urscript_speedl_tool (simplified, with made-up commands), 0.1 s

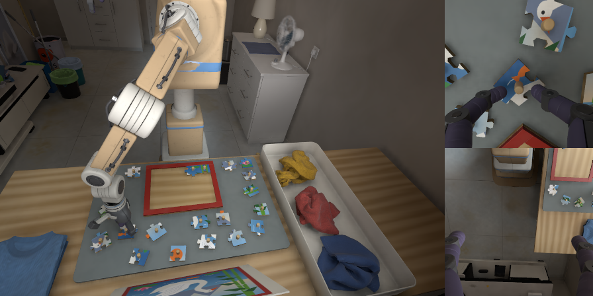R -390 190 858, 0 100 0, 19 0 -98, 126, tips 0 -74 146, 0 74 147. L -260 759 383, 0 100 0, -80 0 60, 28, tips 0 23 146, 0 -22 146. Base. Camera 805, 7 68 73, 100 -10 0

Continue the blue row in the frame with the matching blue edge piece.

right: speedl(in_tool([0.000, 0.000, 0.000, 0.00, 0.00, 0.00]), a=5)
right: rq_move(0)
right: set_thumb([0.000, 0.000, 0.000])
right: set_index([0.000, 0.000, 0.000])
left: speedl(in_tool([0.004, -0.003, 0.017, 0.00, 0.00, 0.00]), a=5)
left: rq_move(197)
left: set_thumb([0.000, 0.000, 0.000])
left: set_index([0.000, 0.000, 0.000])
set_base([0.000, 0.000, 0.00])
